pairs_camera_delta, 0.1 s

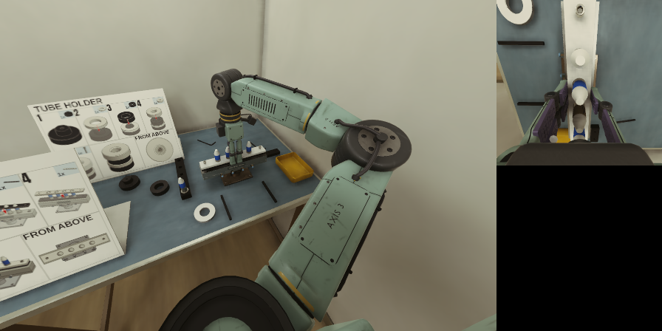R -54 -38 613, 0 73 68, -40 -63 67, 35. Base. Head -16 43. Camera 493, 0 -73 -68

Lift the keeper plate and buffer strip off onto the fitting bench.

position x=+0 y=-3 z=-2 grip=-35
